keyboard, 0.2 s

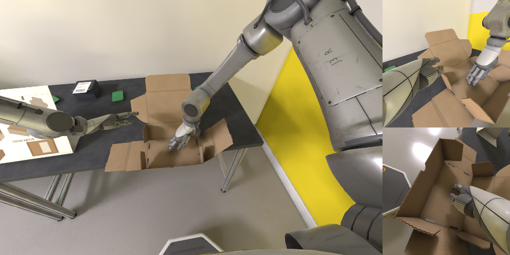R 7 558 382, 45 89 -4, -89 45 11, 40, tips 30 104 101, 29 155 104, 5 166 109, -19 157 105. L -252 468 368, 51 85 -8, -26 7 -96, 39, tips 30 -105 101, 29 -155 105, 5 -166 110, -20 -157 105. Base. Camera 1450, 0 75 67, 100 0 0

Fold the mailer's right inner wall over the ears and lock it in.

R> x2 L> d23 r3 w11 k3 q9 l6
